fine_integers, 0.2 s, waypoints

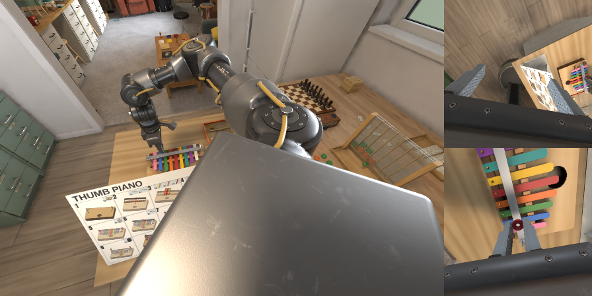R 517 -382 909, 0 0 -100, -62 78 0, 19. L 624 108 1278, 0 0 -100, 0 -100 0, 110. Head -66 52. Camera 81 -68 1498, 25 -56 -79, -91 -41 0
51699,-38170,90901,10377,-29624,-45,1898,62419,10850,127834,31412,-4,-14,11000,-11529,9064

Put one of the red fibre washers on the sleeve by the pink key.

55226,-35756,90775,10393,-29657,-15,43,62440,10780,127936,31417,-4,-3,11000,-11510,9063
